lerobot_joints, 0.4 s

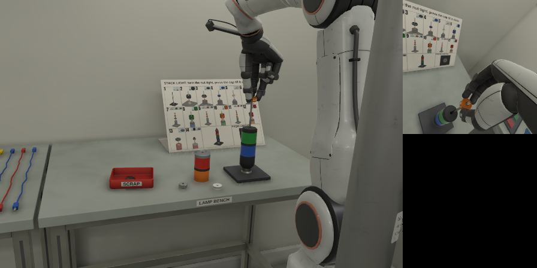R joints 21 6 88 -51 73 36, 585 -295 273, 0 0 -100, 36 -93 0, 20, tips 21 45 176, 34 88 178, 9 86 178, -14 61 79, -31 59 72. Torso joints 389. Camera -215 487 461, 77 -57 -28, -58 -81 4
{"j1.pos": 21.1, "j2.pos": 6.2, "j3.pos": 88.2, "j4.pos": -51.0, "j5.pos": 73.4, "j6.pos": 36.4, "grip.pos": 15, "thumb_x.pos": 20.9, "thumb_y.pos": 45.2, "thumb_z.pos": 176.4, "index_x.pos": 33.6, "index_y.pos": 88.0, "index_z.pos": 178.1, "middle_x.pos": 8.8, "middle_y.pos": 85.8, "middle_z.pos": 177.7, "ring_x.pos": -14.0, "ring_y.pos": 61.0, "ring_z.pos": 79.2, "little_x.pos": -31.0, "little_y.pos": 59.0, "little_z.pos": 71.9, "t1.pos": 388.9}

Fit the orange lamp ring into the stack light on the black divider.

{"j1.pos": 21.0, "j2.pos": 6.7, "j3.pos": 96.7, "j4.pos": -51.0, "j5.pos": 64.1, "j6.pos": 45.2, "grip.pos": 4, "thumb_x.pos": 21.8, "thumb_y.pos": 55.7, "thumb_z.pos": 173.4, "index_x.pos": 32.6, "index_y.pos": 82.1, "index_z.pos": 176.1, "middle_x.pos": 8.8, "middle_y.pos": 81.3, "middle_z.pos": 175.7, "ring_x.pos": -14.2, "ring_y.pos": 61.4, "ring_z.pos": 78.9, "little_x.pos": -30.4, "little_y.pos": 59.0, "little_z.pos": 72.0, "t1.pos": 389.0}
